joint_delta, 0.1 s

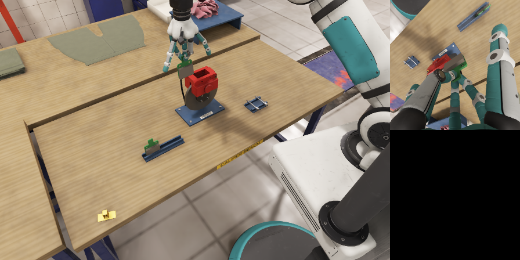R joints -26 44 67 0 69 10, 658 295 359, 0 0 -100, 96 28 0, 1, tips 0 -6 146, 100 -33 140, 6 8 148, -6 8 148, -90 -29 145. Torso joints 805. Base. Camera -167 521 892, 64 -20 -74, -32 -95 -2

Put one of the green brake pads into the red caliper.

R531519457498523469513t500524482i500500500m486481484r514481484l500500500
